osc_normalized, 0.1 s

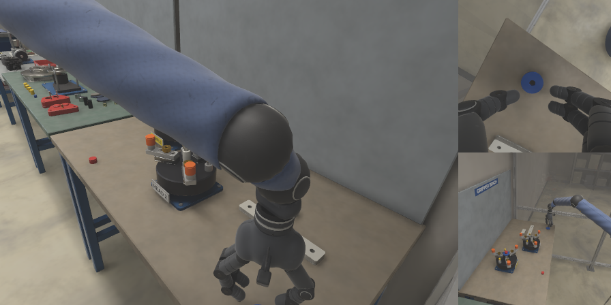R 289 -1147 63, 0 1 -100, 9 100 1, 51, tips 0 -38 167, 15 36 164, -15 36 164. Base. Camera -49 -1140 540, 86 17 -48, 22 -97 5

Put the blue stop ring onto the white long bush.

[-0.010, -0.010, -0.061, 0.000, 0.000, 0.000, 0.32, 0.000, -0.016, -0.007, 0.000, 0.017, 0.006, 0.000, 0.019, 0.006, 0.000, 0.000, 0.000]
